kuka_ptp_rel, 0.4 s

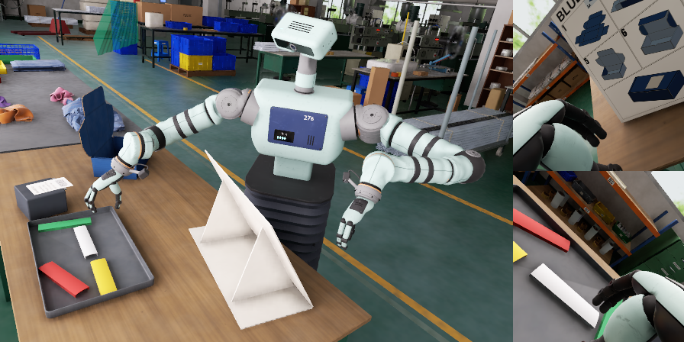R joints 18 59 0 109 67 -117 104, 471 -478 894, -1 -1 -100, 64 -77 0, 47, tips 13 9 104, 18 69 105, 4 69 105. L joints 56 73 -48 129 77 -78 72, 461 192 942, 0 0 -100, -93 38 0, 32, tips 12 -17 104, 18 -61 105, 4 -62 105. Torso joints 231. Base. Camera 1299 93 1462, -90 -16 -40, -22 97 10

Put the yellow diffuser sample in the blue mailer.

R: PTP_REL {A1 17.74, A2 -8.48, A3 -11.77, A4 -14.94, A5 -6.84, A6 1.48, A7 -2.51}
R: GRIP(47.8)
L: PTP_REL {A1 -0.01, A2 0.05, A3 0.02, A4 0.10, A5 -0.01, A6 -0.03, A7 0.07}
L: GRIP(31.8)
